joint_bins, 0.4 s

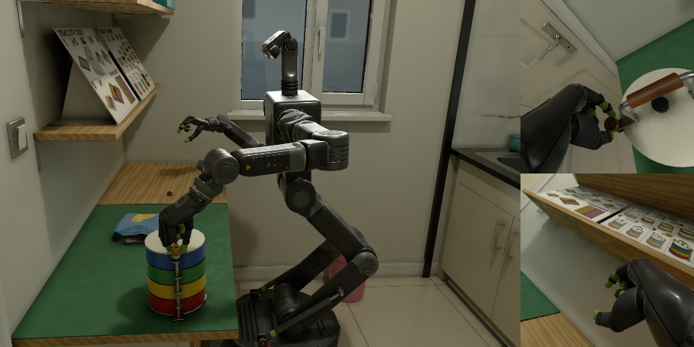R joints -5 29 34 121 100 -55 -48, 421 -318 240, 67 47 -57, 47 33 82, 26, tips 15 18 124, 15 75 125, 7 43 74, -10 40 66, -22 39 59. L joints 71 99 -71 82 95 -51 -2, 384 671 204, 0 0 -100, -96 -26 0, 6, tips 6 -33 125, 24 -62 126, 7 -44 70, -10 -41 62, -22 -40 56. Torso joints 271. Base. Camera 305 1635 700, -11 -94 -31, -99 11 3

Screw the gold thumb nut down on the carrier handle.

128 128 128 128 128 128 128 70 128 128 128 128 128 128 128 128 128 128 128 128 128 128 128 128 128 128 128 128 128 128 5 119 136 130 135 120 130 128 128 128 128 128 128 128 128 128 128 128 128 128
